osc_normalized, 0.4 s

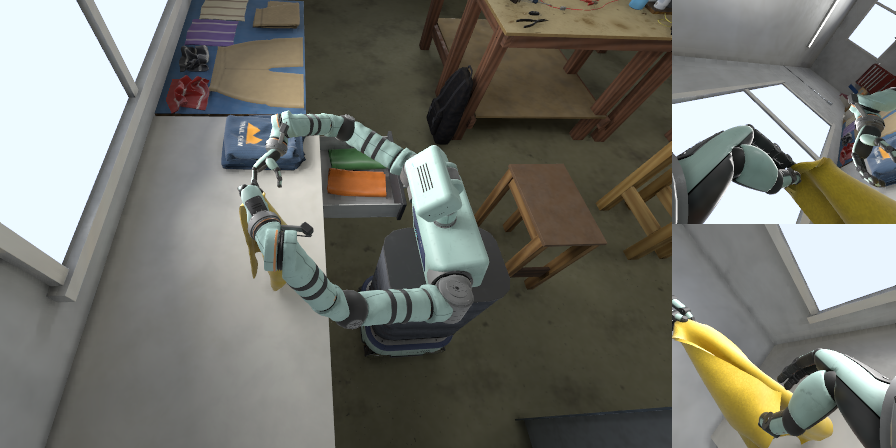R 612 -83 1165, -28 92 -27, 95 22 -22, 41, tips 13 11 104, 18 65 106, 4 65 105. L 640 55 1306, 32 -59 -74, -36 65 -67, 0, tips 14 -32 105, 18 -43 106, 4 -39 105. Base. Camera 514 521 1932, -9 -53 -85, -100 7 6

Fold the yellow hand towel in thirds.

[0.107, 0.141, 0.208, 0.131, -0.154, 0.025, 0.11, 0.000, 0.005, 0.000, 0.000, -0.006, 0.000, 0.000, -0.004, 0.000, 0.000, 0.000, 0.000, 0.000, 0.000, 0.000, 1.00, 0.000, 0.000, 0.000, 0.000, 0.000, 0.000, 0.000, 0.000, 0.000, 0.000, 0.000, 0.000]
